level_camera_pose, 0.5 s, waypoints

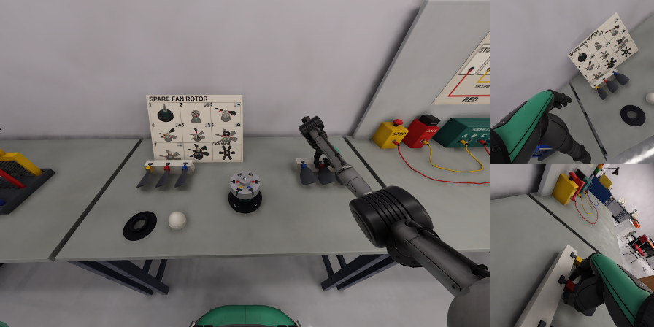R 327 485 502, 0 100 -1, 100 0 2, 12, tips 15 28 125, 15 67 126, 6 44 74, -10 40 66, -21 39 60. L -498 165 220, 0 100 0, 0 0 -100, 96, tips 15 12 123, 21 -106 124, 4 -106 125, -13 -107 122, -28 -104 102. Base. Head 0 39. Camera 536, 0 69 73, 100 0 0
R582621376500600499600500502012t500500500i500500500m500500500r500500500l500500500 L376541305500600500500500400096t500500500i500500500m500500500r500500500l500500500 B500500500 E500500

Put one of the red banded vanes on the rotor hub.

R582621376500600499600500502000t500504500i501489500r500500499l500500499
